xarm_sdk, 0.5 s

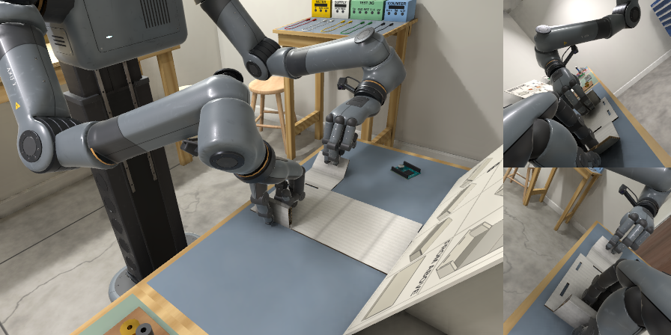R 552 -75 18, 0 1 -100, -2 100 1, 19, tips 16 27 124, 25 62 124, 6 64 124, -13 40 66. L 550 118 31, 1 -42 -91, -1 91 -42, 1, tips 17 -35 123, 24 -53 125, 6 -53 124, -13 -40 66. Base. Camera 884 -459 418, -60 61 -52, 74 66 -8
right.set_servo_cartesian([551.8, -74.5, 18.1, 179.5, 0.3, -179.0])
right.set_gripper_position(172)
right.move_thumb(16.4, 27.1, 124.2)
right.move_index(24.9, 61.9, 123.7)
right.move_middle(5.6, 64.2, 124.1)
right.move_ring(-13.1, 40.1, 65.7)
left.set_servo_cartesian([549.6, 117.6, 31.2, -155.3, 0.0, -179.3])
left.set_gripper_position(9)
left.move_thumb(17.2, -35.4, 123.4)
left.move_index(24.0, -52.6, 125.1)
left.move_middle(5.6, -53.4, 123.8)
left.move_ring(-13.1, -40.4, 66.3)
base.move(0.0, 0.0, 0.0)

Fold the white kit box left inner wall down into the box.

right.set_servo_cartesian([551.9, -75.4, 11.9, 180.0, 0.1, -179.1])
right.set_gripper_position(179)
right.move_thumb(16.4, 28.4, 124.0)
right.move_index(24.9, 64.6, 124.9)
right.move_middle(5.6, 65.2, 124.9)
right.move_ring(-13.2, 40.0, 64.9)
left.set_servo_cartesian([550.6, 106.7, 46.3, -162.2, 0.0, -179.2])
left.set_gripper_position(0)
left.move_thumb(20.2, -62.4, 111.4)
left.move_index(23.0, -36.6, 118.1)
left.move_middle(5.6, -41.2, 118.1)
left.move_ring(-13.2, -40.4, 61.1)
